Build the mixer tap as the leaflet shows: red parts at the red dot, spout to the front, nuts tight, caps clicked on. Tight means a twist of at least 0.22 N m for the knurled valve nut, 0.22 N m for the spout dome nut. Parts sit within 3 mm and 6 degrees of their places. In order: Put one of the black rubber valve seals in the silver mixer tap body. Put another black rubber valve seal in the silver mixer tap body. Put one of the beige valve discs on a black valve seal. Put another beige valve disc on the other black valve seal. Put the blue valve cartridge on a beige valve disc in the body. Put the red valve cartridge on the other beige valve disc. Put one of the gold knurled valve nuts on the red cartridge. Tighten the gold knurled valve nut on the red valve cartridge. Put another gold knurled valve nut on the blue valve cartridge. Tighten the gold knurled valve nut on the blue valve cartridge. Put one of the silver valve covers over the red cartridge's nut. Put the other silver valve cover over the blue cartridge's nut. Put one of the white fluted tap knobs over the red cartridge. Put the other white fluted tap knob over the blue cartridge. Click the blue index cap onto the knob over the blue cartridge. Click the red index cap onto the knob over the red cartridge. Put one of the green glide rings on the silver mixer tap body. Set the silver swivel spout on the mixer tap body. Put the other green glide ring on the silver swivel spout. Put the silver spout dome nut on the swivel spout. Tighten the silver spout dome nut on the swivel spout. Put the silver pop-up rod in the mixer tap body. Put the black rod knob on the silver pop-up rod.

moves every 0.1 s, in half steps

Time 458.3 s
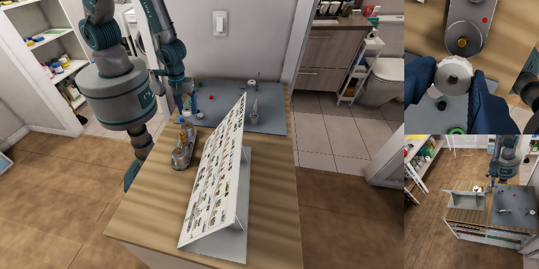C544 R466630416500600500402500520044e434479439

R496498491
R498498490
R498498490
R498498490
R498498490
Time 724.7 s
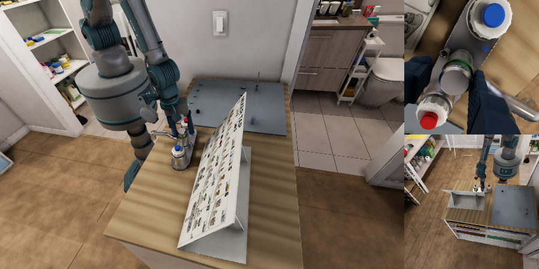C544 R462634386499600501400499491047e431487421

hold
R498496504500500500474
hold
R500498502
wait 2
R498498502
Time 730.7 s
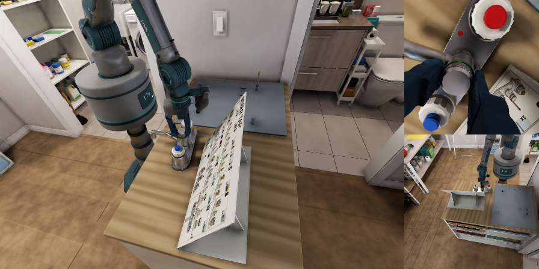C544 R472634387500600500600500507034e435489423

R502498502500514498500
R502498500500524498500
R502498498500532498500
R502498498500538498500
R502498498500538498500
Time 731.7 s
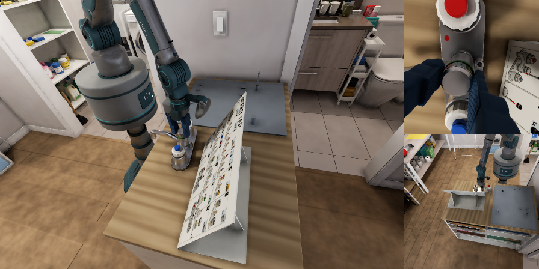C544 R471634384500600500590500457034e435489422

R503498501497512499500
R503498501500512500500
R500498500500514500500
R500498500499514498500
R500498500499512498500
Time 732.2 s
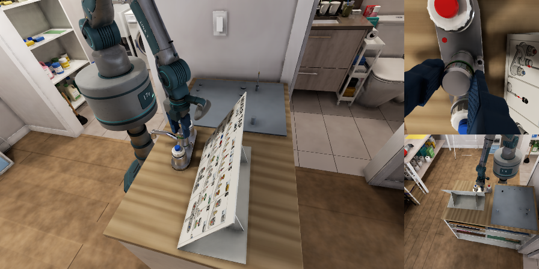C544 R471634384500600500585500447034e435489421

R500498500499512498500
R500498500499512498500
R500498500499512498500
R500498500499514498500
R499498498499524498500
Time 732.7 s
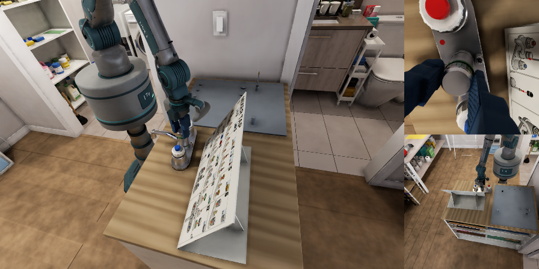C544 R471634384500600500577500437034e435489421

R499498498499534498500
R497498497499538498500
R497498497499538499500
R497498497498538499500
R497498498498536499500
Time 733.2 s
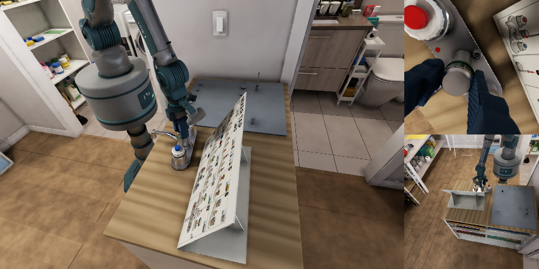C544 R470634383500600500552500415034e434489421

R496498499498528499500
R499498502500494500500
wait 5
R499498502500500500500
R499498502500502500500
hold
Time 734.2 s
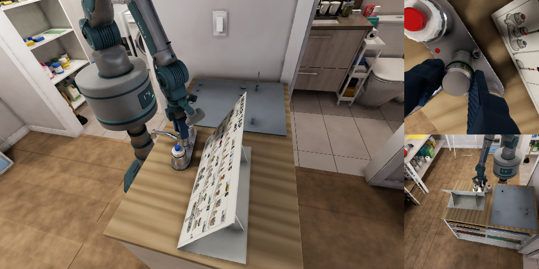C544 R470634383500600500552500414034e434489421

R499498502500504500500
hold
hold
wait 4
R499496502498504499500
hold
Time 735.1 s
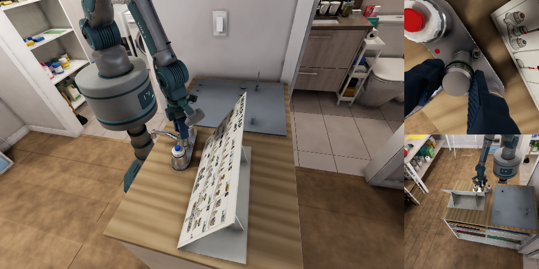C544 R469634383500600500550500413034e434489421

hold
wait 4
R497498501500504500500
R497498501500506500500
R497498501500506500500
R497498501500506500500
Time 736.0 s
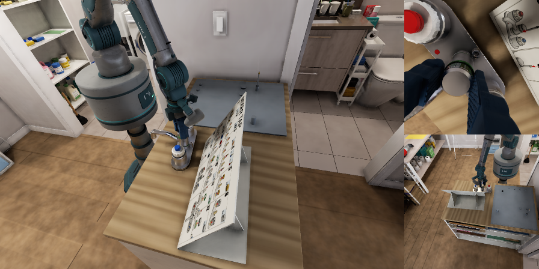C544 R469634383500600500547500412034e434489420

R497498501500506500500
R497498501500508500500
R497498501500508500500
R497498501500506500500
R497496501498506499500
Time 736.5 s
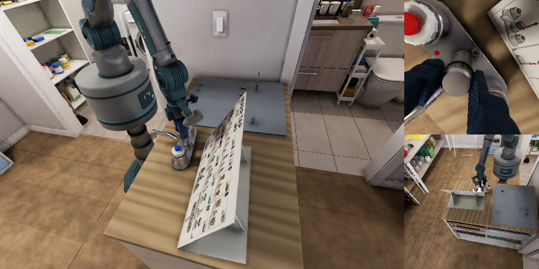C544 R469634382500600500544500410034e434489420

R497496501498506499500
R497498501500506500500
hold
hold
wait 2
R497496501500500500515
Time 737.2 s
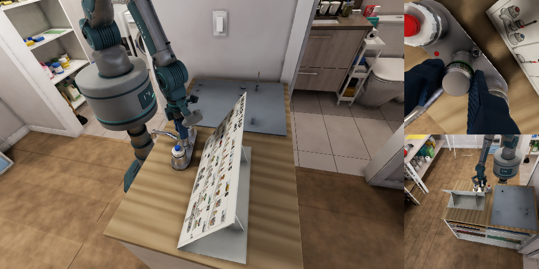C544 R469634382500600500542500409034e434489420

R498496499500500500513
R499496497
R500496500500498500500
R499490502
R499482502
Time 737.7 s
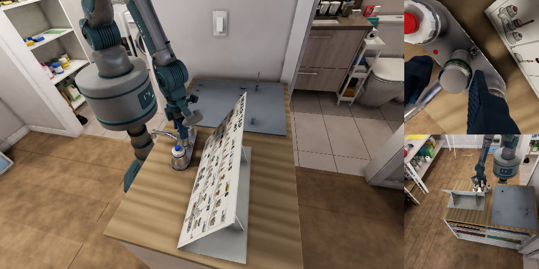C544 R469633382500600500543500410047e433489420

R499474502
R498472504
R498474504
R499480502
R499488502
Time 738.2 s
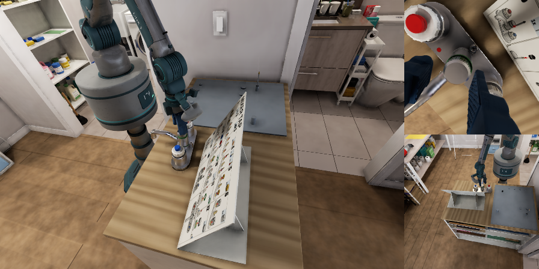C544 R469627382500600500543500410047e431486423

hold
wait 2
R501496507498500499476
R504494515
R510490525
R517488535500502500500
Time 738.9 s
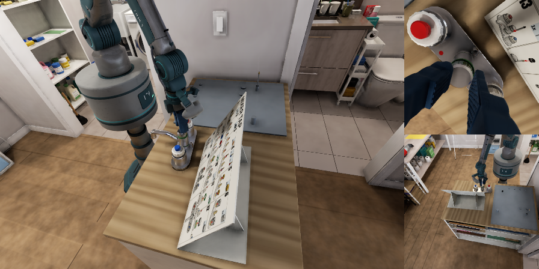C544 R471626384500600499543500410023e432484425

R522486548
R528484559
R535480573
R540478580
R545480585
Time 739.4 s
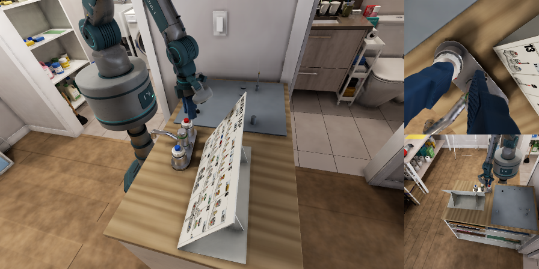C544 R479622400500600499542499409023e435481435

R551482581
R555488576
R561492572
R565496570
R567496569
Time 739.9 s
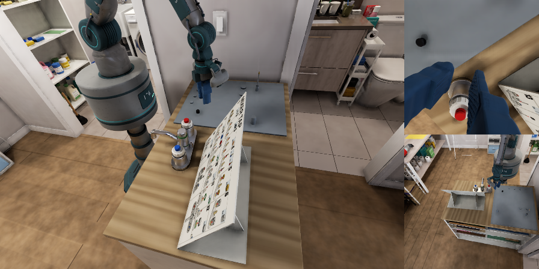C544 R494620420499600499542499409023e441481446

R567496569501502498500
R569496569501502498500
R568496568
R571496567
R571496567
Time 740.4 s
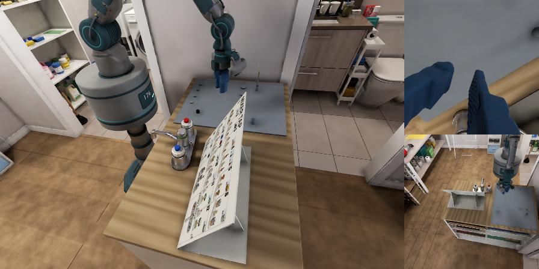C544 R511619436499600499541499409023e451485456

R572498565
R569498566
R566498567
R566496567
R567496565501502498500
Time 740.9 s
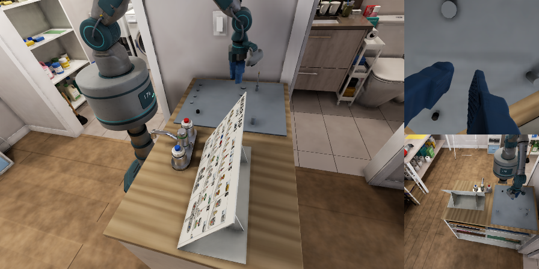C544 R532619455499600499541500409023e460493465

R567496565
R567498567
R568498565
R565498561
R558496556
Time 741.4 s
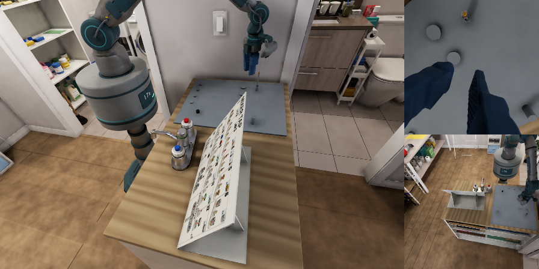C544 R550619472499600499540500408023e469504474

R551496549
R541498540
R531502529
R516506518
R504508506501502498500
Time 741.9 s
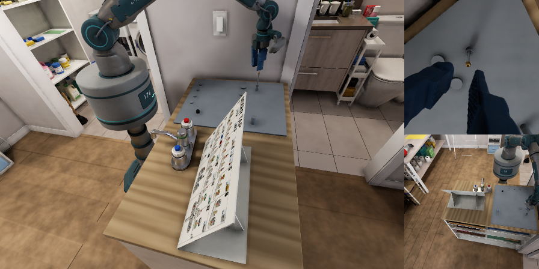C544 R561620482499600499540500408023e474514479

R498504499
hold
hold
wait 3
R495496496
R496496494
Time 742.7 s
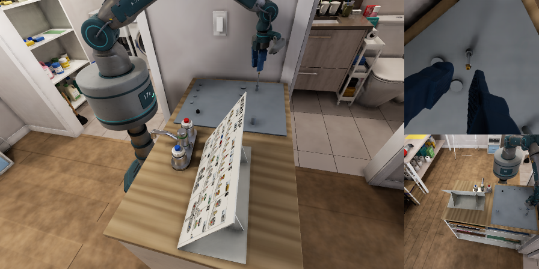C544 R561621482500600499539500408023e475514479

hold
hold
hold
R500502500
R504506502
R506512502
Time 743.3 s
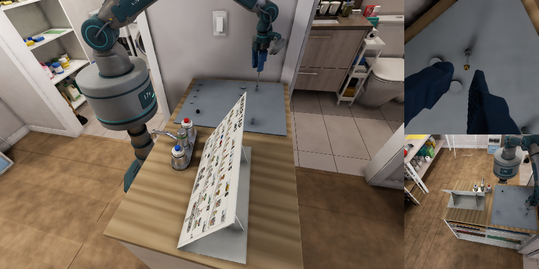C544 R561622482500600499539500408023e475515478

R506516502
R506518502
R504520502
R500522500
R499520497
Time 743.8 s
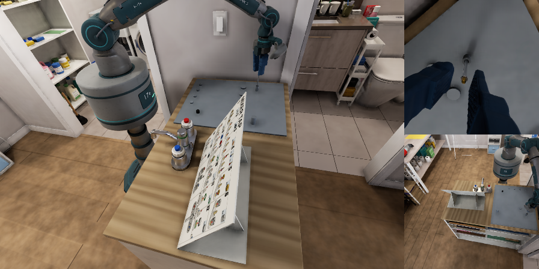C544 R563628483500600499539500408023e477520479

R498518499
R498514499
R496508500
R495502502
R494498504
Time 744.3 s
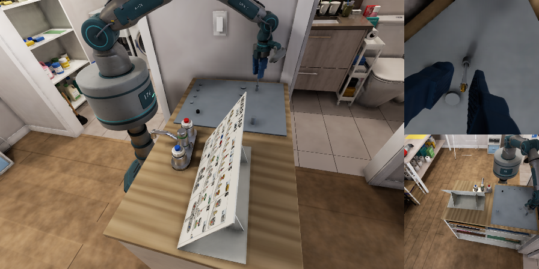C544 R563631483500600499539500408023e478522479

R494496504
R495496502
hold
hold
R497498501500500500477
hold
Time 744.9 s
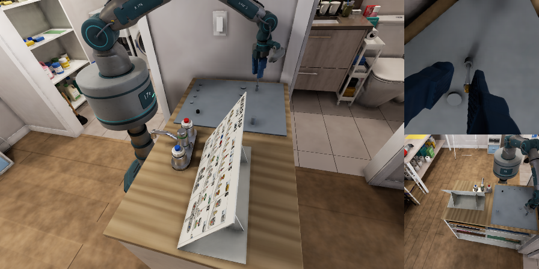C544 R563631484500600499539499408023e478522480

hold
hold
hold
R496496500
hold
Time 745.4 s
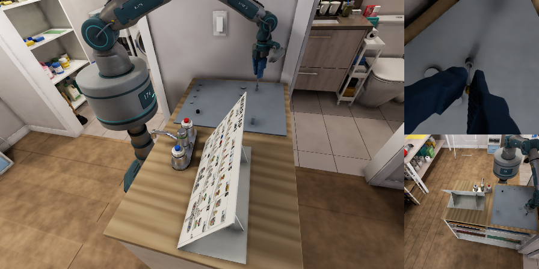C544 R562632484500600499539499408007e478522480

hold
hold
R496494498
R498492499
R498488499
R498488499
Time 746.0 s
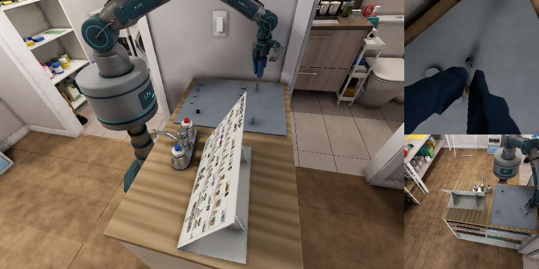C544 R563630484500600499539499408007e478521480

R498486499
R496484498
R496484498
R496484498
R496486498
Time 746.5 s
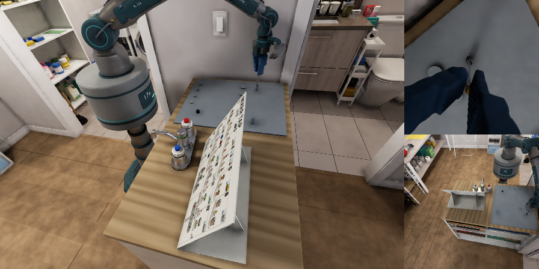C544 R563627484500600499539499408007e477520480

R496484498
R496484498
R496484498
R496486498
R496486498
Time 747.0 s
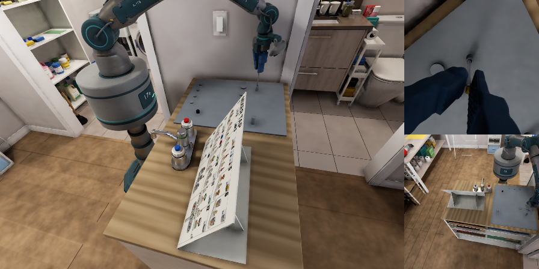C544 R562624484500600499539499408007e476518480

R496486498
R498486499
R498486499
R496486498
R496488498
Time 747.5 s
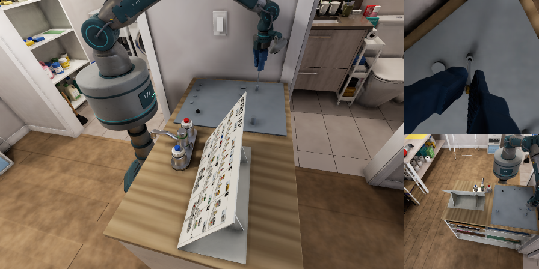C544 R562621484500600499539499408007e476516480

hold
hold
hold
R495496496
R492496494502500501500
R485496489
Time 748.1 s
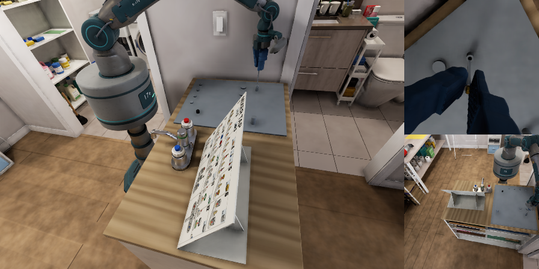C544 R562621484500600500539500408007e475516479

R478496484
R473496477
R467496471
R460496466
R455496463
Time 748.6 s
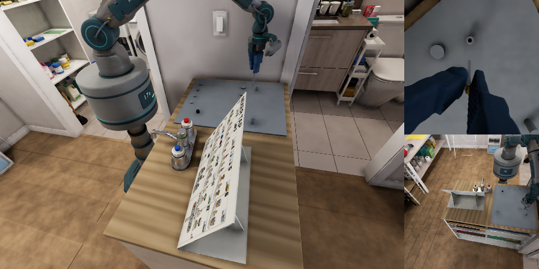C544 R554621477500600500539500408007e472509476

R450494459
R445494455
R442496452
R441498449
R441496451
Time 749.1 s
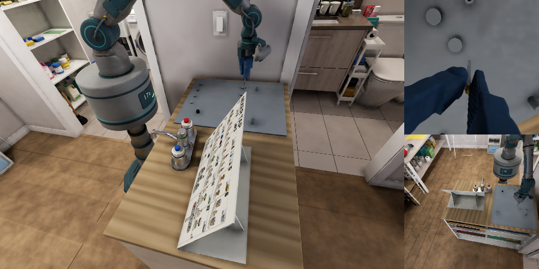C544 R540621465500600500539500408007e465499470

R442496452
R442496453
R442496453
R442494453
R442494452
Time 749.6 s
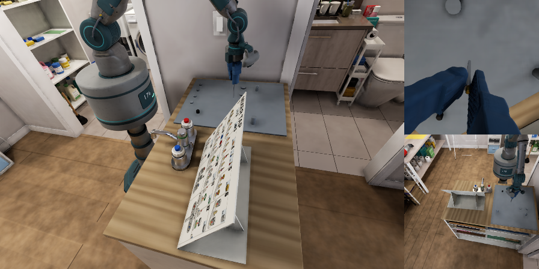C544 R525620452500600500539500408007e457490464

R442496452
R444496452
R442496453
R442494453
R442496453
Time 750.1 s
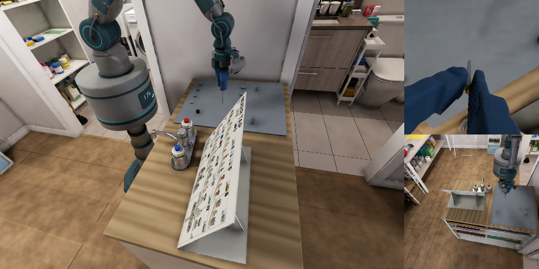C544 R512620441500600500539500408007e450484457

R442496452
R442496452
R443496450
R446498449
R449496446
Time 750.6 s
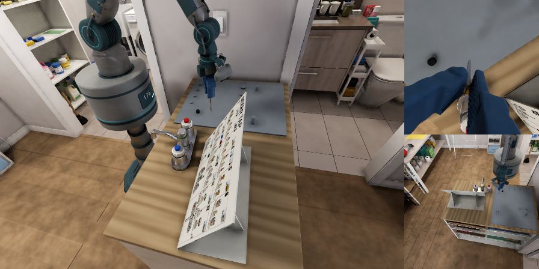C544 R496619426500600501539501408007e443480450

R454496444
R460498440
R466498436
R472498434
R474498433
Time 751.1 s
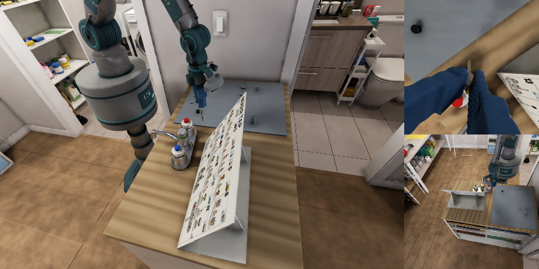C544 R488619411500600501539501408007e438480441

R475500431
R477500432498498499500
R478498434
R478498440
R477498448
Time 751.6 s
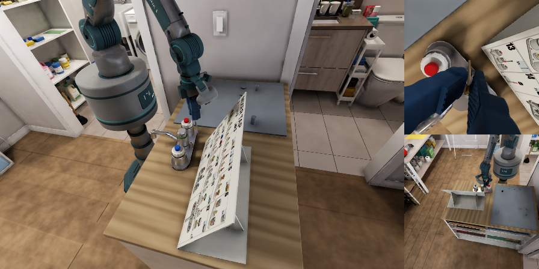C544 R481620392500600501540501408007e435482432

R477500457
R478502466
R477506477
R480506485
R485504494
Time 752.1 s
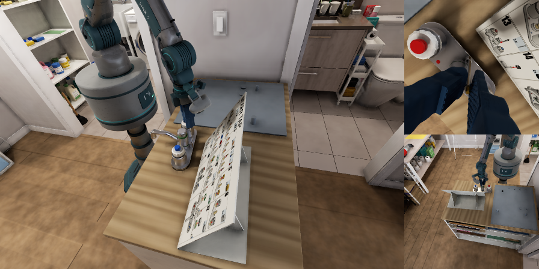C544 R476622384500600500540500408007e432484427

R490502498
hold
hold
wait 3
R499498506
hold
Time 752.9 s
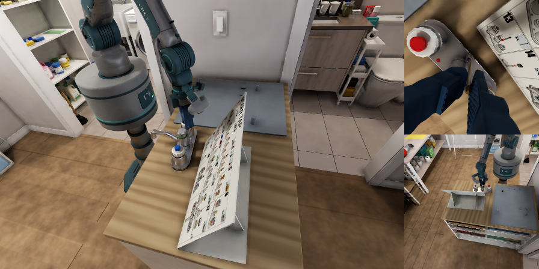C544 R476622384500600500540500408007e432484427

hold
hold
R497498503
R497500503
R497502503
R497504503
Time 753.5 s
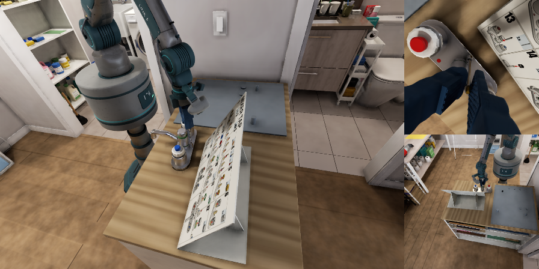C544 R475623384500600500540500408007e432484426

R497504503
R497504503
hold
hold
R499496502
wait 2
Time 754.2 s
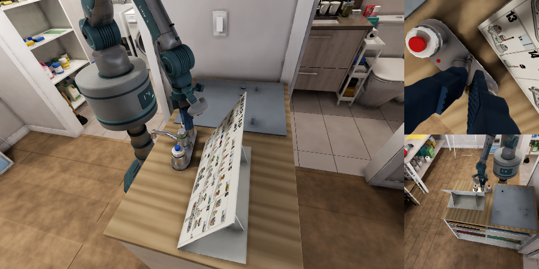C544 R475624384500600500540500408007e433485426

R499498502
R499500502
hold
R499500502
hold
R497500501
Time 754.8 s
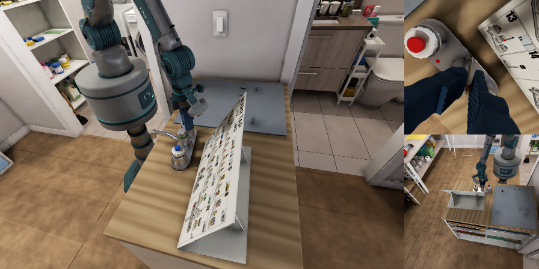C544 R475624384500600500540500408007e433485426

R497500501
R498502504
hold
R498500504
R497500501
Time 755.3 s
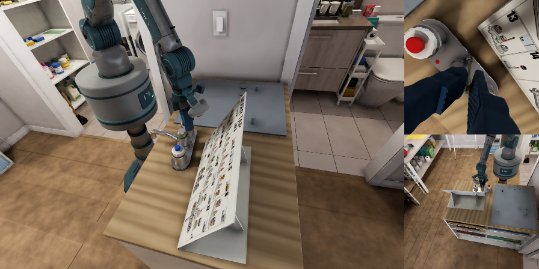C544 R475625384500600500540500408007e433485425

R497502501
R499502502
R499504502
R499504502
R499504502
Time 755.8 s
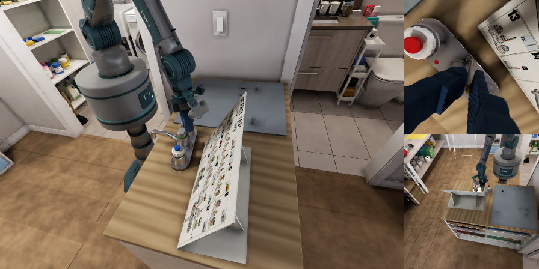C544 R475627384500600500540500408007e434486425

R498502504
R498502504
R498502504
R499502502
R499502502
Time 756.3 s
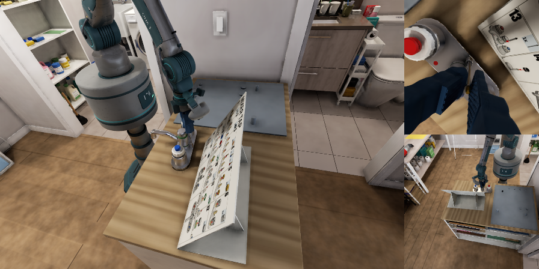C544 R475628384500600500540500408007e435487424

hold
R497500503
hold
R498500504
R499500502
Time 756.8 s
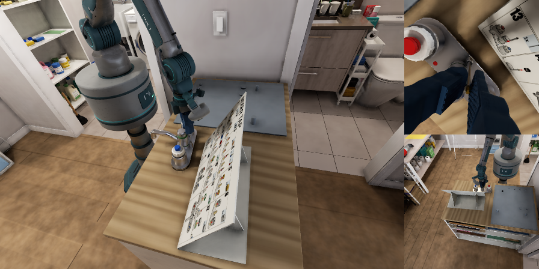C544 R475629384500600500540500408007e435488424

R499500502
R499500502
R498500504
R498500504
hold
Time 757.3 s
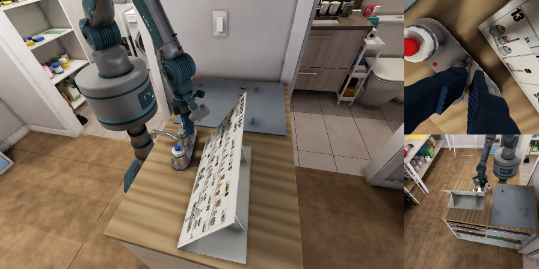C544 R475630384500600500540500408007e435488423

R499500502
R499502502
hold
R498498504
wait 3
R497498501
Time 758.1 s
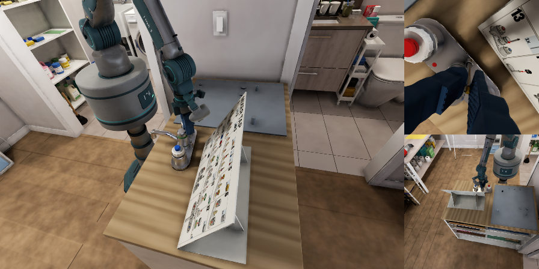C544 R475630384500600500540500408007e435488423

hold
R497498501500500500517
R498496504
hold
R499494502
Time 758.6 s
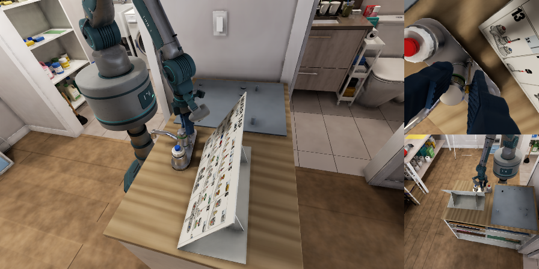C544 R475630384500600500540500408024e435488423

R499494497
R500494496
R502492496
R503484499
R499476502
